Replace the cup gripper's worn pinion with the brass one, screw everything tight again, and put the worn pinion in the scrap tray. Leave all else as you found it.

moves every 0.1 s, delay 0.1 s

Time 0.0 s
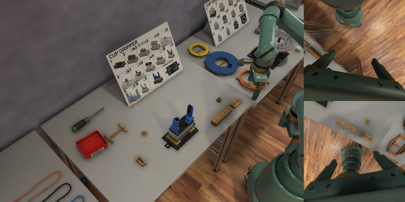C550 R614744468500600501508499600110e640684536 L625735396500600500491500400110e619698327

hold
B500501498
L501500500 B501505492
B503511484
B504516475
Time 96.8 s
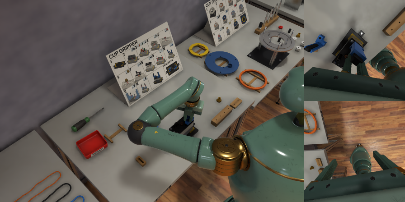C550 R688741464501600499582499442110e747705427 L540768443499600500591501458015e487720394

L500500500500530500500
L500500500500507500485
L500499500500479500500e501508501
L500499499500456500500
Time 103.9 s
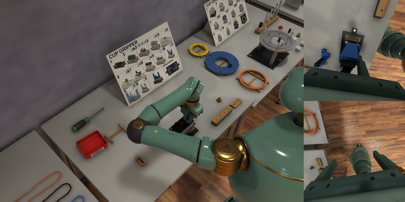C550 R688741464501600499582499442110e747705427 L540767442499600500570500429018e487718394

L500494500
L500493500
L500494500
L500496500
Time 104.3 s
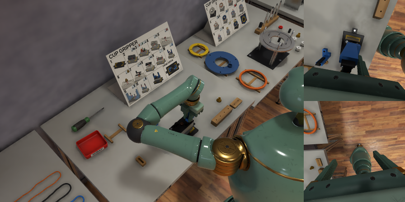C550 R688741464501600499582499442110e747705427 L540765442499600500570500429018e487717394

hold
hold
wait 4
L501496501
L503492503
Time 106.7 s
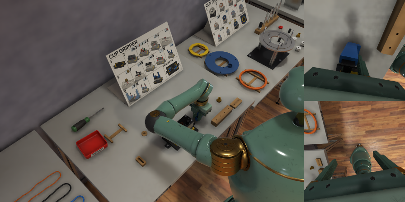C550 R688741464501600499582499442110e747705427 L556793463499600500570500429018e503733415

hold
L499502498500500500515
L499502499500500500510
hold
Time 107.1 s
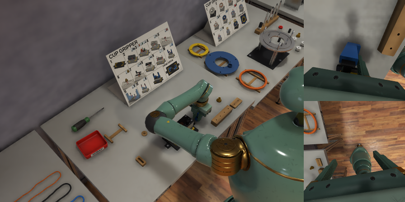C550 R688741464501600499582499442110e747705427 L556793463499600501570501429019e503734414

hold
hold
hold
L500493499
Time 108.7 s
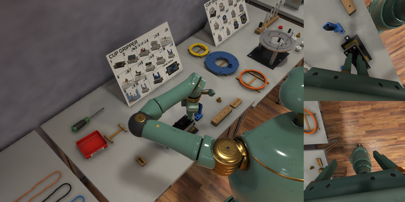C550 R688741464500600499582499442110e747705427 L540765445500600501487501401016e488713398

L476502469499541501500
L477502472499537501500
L479503475499534500500
L486507483499522500500
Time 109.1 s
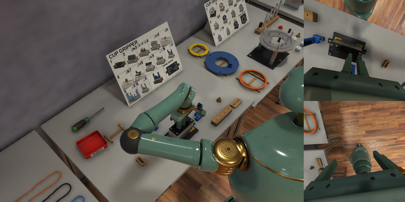C550 R688741464500600499582499442110e747705427 L529766432500600501431501428016e482711379

L495511494
L500511499
L501509500
L500505500
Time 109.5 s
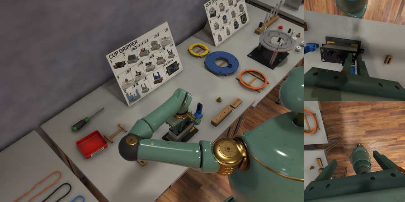C550 R688741464501600499582499442110e747705427 L527770429500600500422500437016e481712373

hold
hold
hold
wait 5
L501503499
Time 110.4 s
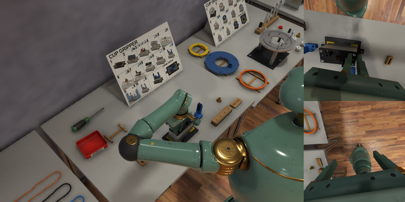C550 R688741464501600499582499442110e747705427 L527771429500600500423500437016e481713373

L501507499
L501508500
L501506501
L500503500
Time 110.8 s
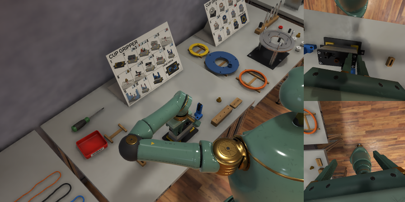C550 R688741464501600499582499442110e747705427 L527774429500600500423500437016e481714374

hold
L500500500
L500500500500497500485
L500499500500477500500
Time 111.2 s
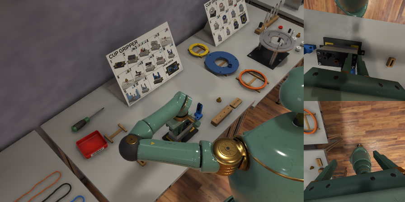C550 R688741464501600499582499442110e747705427 L527775429500600500423500436013e481714374

L500499500501456500500
L500499500501448500500
L500499500500447500500
L500499500500446500500
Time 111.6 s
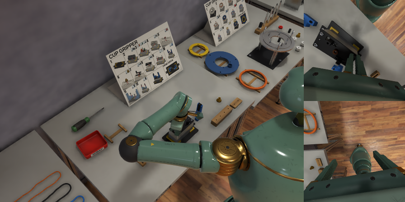C550 R688741464501600499582499442110e747705427 L527775429500600500477500403008e481715373

L500499500500446500500
L500499500500447500500
L500499500500446500500
L500499500500446500500
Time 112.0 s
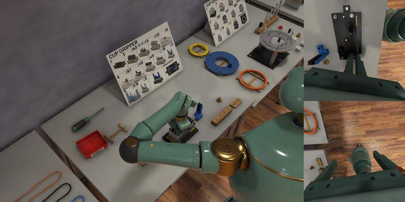C550 R688741464501600499582499442110e747705427 L527775429500600500557500418008e481717373

L500499500500447500500e499500498
L500499500501446500500
L500499500500446500500
L500499500500447500500
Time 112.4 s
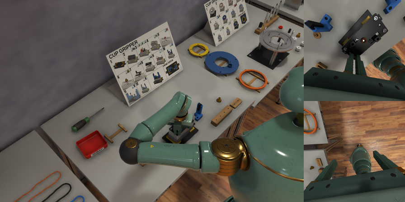C550 R688741464501600499582499442110e747705427 L528775429500600500599500487008e481718373

L500500500500447501500
L500500500500446500500
L500500500500446500500
L500500500500446500500
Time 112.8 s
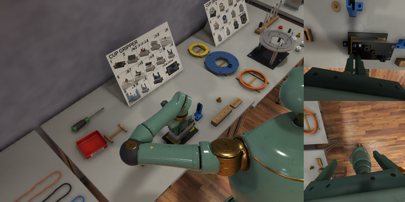C550 R688741464501600499582499442110e747705427 L528775429500600500577500564008e482720373

L500500500500447500500
L500500500500446500500e500501500
L500500500500447500500
L500500500500447500500
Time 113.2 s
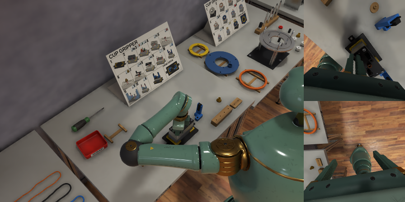C550 R688741464501600499582499442110e747705427 L528774429500600500505500600008e482721373

L500500500500449500500
L500500500500469500500
hold
hold
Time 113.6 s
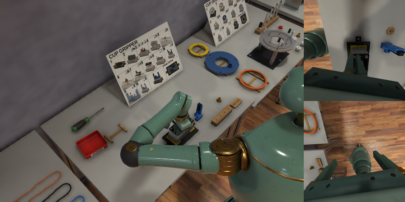C550 R688741464501600499582499442110e747705427 L528774430500600500449500586008e482723373

hold
L501500500500523500514
L501500500500546500506
L501501500500554500500
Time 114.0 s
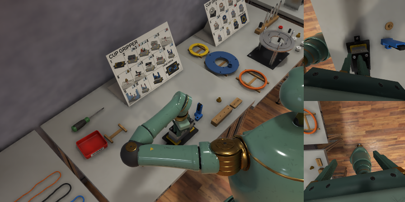C550 R688741464501600499582499442110e747705427 L528774430500600500471500596020e482723373

L500500499500554500500
L500499499500553500500
L500499500500554500500
L500500500500554500500
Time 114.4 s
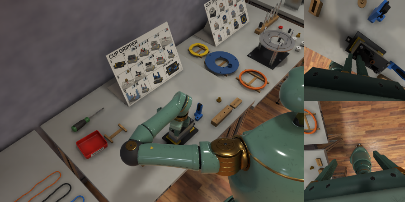C550 R688741464501600499582499442110e747705427 L528775429500600500551500586014e482721373

L500500500500553500500
L500499499500554500500
L500499500500554500500e499492500
L500500500500553500500
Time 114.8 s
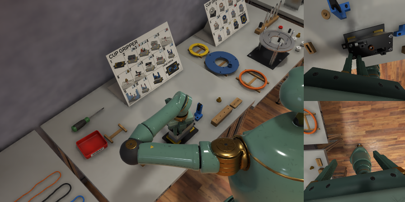C550 R688741464501600499582499442110e747705427 L528775429500600500598500520014e482720373

L500499500500553500500
L500500499500553500500
L500500499500553500500
L500500499500554500500
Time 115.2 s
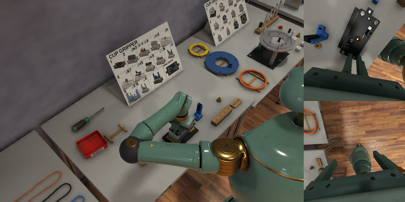C550 R688741464501600499582499442110e747705427 L527775429499600500581500442014e482717374

L500499500500554500500
L500499500500554500500
L500500499500554500500
L500500499500554500500
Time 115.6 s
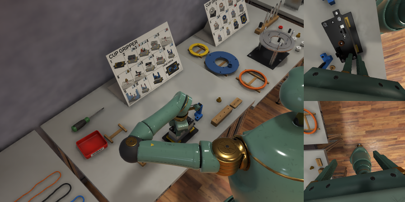C550 R688741464501600499582499442110e747705427 L527775429500600501512501401014e481716373

L500499499500555500500
L500499500500554500500
L501500500500550500500e500493502
L501500500499531500500
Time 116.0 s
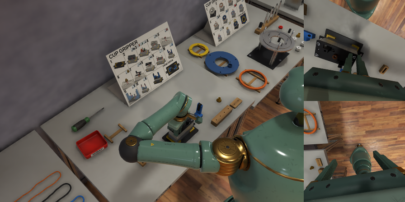C550 R688741464501600499582499442110e747705427 L527775429500600501435501424014e481715373

L500499500500507500486
L500500499500478500500
L500500499500456500500
L500500500500447500500
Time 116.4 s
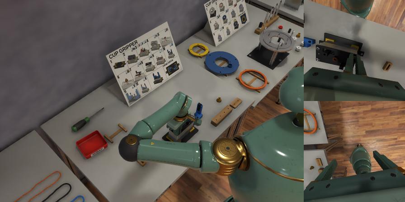C550 R688741464501600499582499442110e747705427 L527775429500600501440501420008e481714373

L500500500500446500500
L500500500500446500500
L500500500500447500500
L500500500500446500500
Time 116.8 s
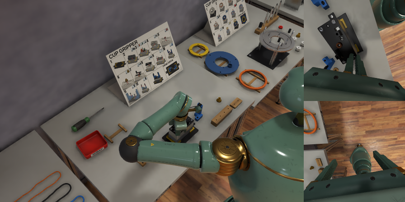C550 R688741464501600499582499442110e747705427 L527775429500600500518500402008e481716374

L500500499500446500500
L500500499500446500500
L500500499500446500500
L500500499500447500500
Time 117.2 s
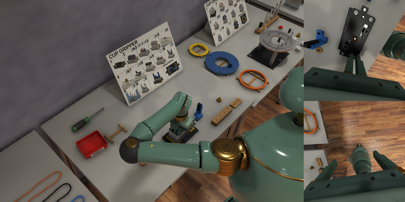C550 R688741464501600499582499442110e747705427 L528775429500600500585500448008e481718373

L500500499500447500500e499500498
L501500499500446500500
L501500499500446500500
L501500499500447500500
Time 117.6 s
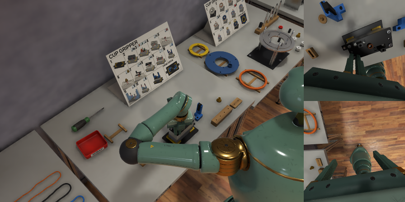C550 R688741464501600499582499442110e747705427 L528775429500600500596500528008e482719373

L501500499500447499500
L501500499500447499500
L501500499500446500500
L501500499500446500500
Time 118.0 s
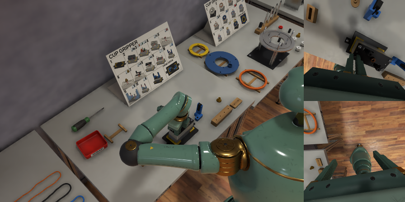C550 R688741464501600499582499442110e747705427 L528775429500600500545500589008e482721373

L501500499500446499500
L501500499500447499500
L501500500499450500500e500502502
L501500500499469500500
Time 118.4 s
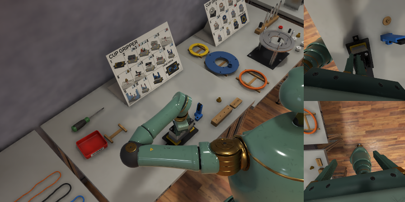C550 R688741464501600499582499442110e747705427 L528775429500600500465500593008e482723372

hold
hold
hold
L501500500500523499514
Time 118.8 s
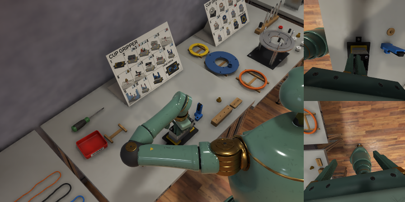C550 R688741464501600499582499442110e747705427 L528775429500600500448500586008e482723373

L501500500500546499506
L500500500501554500500
L500500499501554500500
L500499499500554500500
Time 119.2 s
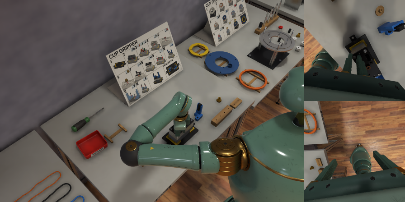C550 R688741464501600499582499442110e747705427 L528775429500600500512500599014e482722373

L500499500500553500500
L500499500500554500500
L500500499500554500500
L500500499500554500500
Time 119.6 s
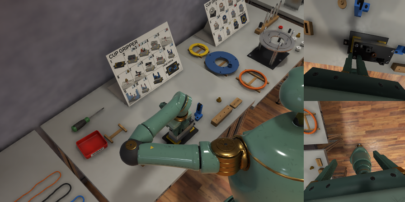C550 R688741464501600499582499442110e747705427 L528775429500600500581500558014e482720373

L500500500500554500500
L500499500501554500500e500493500
L500499500500553500500
L500499500500554500500
